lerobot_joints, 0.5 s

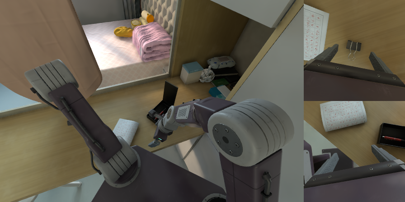R joints -50 27 121 37 20 98, 269 144 123, 1 33 -94, 99 13 5, 110. L joints 71 37 112 0 31 -58, 177 530 71, 0 1 -100, -24 97 0, 104. Torso joints 618. Camera 8 35 763, 56 27 -78, 43 -90 0
{"right_j1.pos": -49.6, "right_j2.pos": 26.7, "right_j3.pos": 121.4, "right_j4.pos": 37.0, "right_j5.pos": 20.5, "right_j6.pos": 98.0, "right_grip.pos": 100, "left_j1.pos": 71.2, "left_j2.pos": 37.5, "left_j3.pos": 111.5, "left_j4.pos": 0.3, "left_j5.pos": 30.5, "left_j6.pos": -57.6, "left_grip.pos": 94, "t1.pos": 617.8}

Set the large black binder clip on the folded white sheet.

{"right_j1.pos": -49.6, "right_j2.pos": 26.7, "right_j3.pos": 121.4, "right_j4.pos": 36.9, "right_j5.pos": 20.5, "right_j6.pos": 98.2, "right_grip.pos": 100, "left_j1.pos": 70.9, "left_j2.pos": 44.9, "left_j3.pos": 111.2, "left_j4.pos": 0.4, "left_j5.pos": 23.7, "left_j6.pos": -57.3, "left_grip.pos": 72, "t1.pos": 617.8}
